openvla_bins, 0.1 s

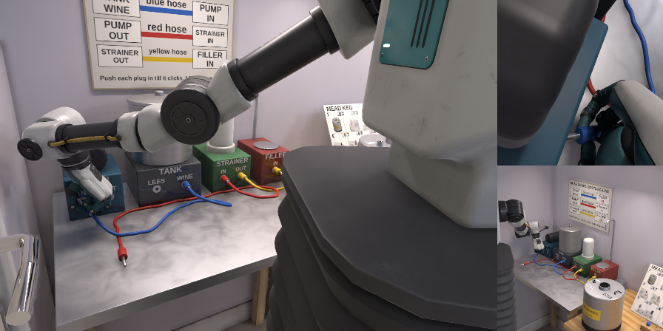R -393 114 762, -48 84 25, 81 32 49, 0, tips 8 38 102, 20 58 108, 7 45 63, -10 43 56, -22 42 51. Base. Camera 433, 6 -93 -35

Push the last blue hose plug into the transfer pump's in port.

127 128 130 128 128 128 0 128 128 128 128 128 128 128 128 128 128 128 128 128 128 128 128 128 128
